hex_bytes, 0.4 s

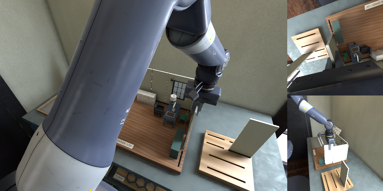R 204 427 408, 0 100 0, -91 0 41, 5. Base. Camera 660, 1 65 76, 100 -1 0

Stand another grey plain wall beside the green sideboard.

7FE80084C7F27EA800FF6800800800
